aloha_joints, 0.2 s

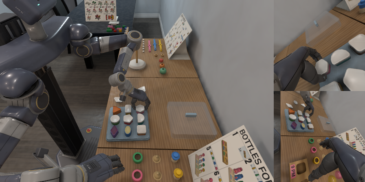R joints 84 79 -63 94 109 -94 -48, 400 -361 212, 0 0 -100, 50 86 0, 96, tips 15 -12 123, 21 106 124, 4 106 125, -13 107 122, -28 104 102. L joints 28 86 -110 115 40 -86 112, 436 87 49, 2 -1 -100, -97 -25 -2, 47, tips 15 -14 124, 24 -76 125, 6 -77 126, -10 -43 56, -22 -42 51. Torso joints 486. Camera 564 -514 759, -17 71 -68, 97 22 -2
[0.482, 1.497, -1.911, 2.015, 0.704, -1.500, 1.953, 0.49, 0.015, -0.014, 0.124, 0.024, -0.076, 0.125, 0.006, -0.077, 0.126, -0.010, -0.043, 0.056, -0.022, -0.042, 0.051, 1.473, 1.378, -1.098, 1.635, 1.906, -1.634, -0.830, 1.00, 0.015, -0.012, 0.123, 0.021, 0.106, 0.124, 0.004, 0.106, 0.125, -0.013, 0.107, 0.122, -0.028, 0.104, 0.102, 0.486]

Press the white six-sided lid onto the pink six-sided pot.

[0.481, 1.493, -1.918, 2.013, 0.700, -1.498, 1.956, 0.54, 0.015, -0.011, 0.124, 0.024, -0.079, 0.125, 0.006, -0.080, 0.126, -0.010, -0.043, 0.056, -0.021, -0.041, 0.052, 1.474, 1.378, -1.097, 1.636, 1.907, -1.634, -0.830, 1.00, 0.015, -0.012, 0.123, 0.021, 0.106, 0.124, 0.004, 0.106, 0.125, -0.013, 0.107, 0.122, -0.028, 0.104, 0.102, 0.486]
